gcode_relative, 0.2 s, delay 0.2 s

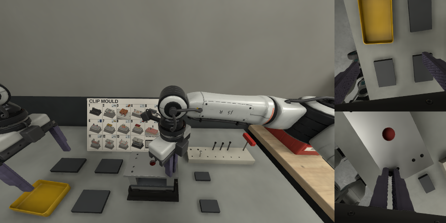R 383 -14 159, 0 0 -100, 76 -65 0, 8. L 393 394 179, 0 0 -100, 100 -4 0, 128. Base. Camera 160 -1 527, 86 -1 -51, -1 -100 0

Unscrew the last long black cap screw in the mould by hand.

T1 G91 G1 X0.0 Y0.0 Z0.0 A0.0 B0.1 C1.2 S23.5
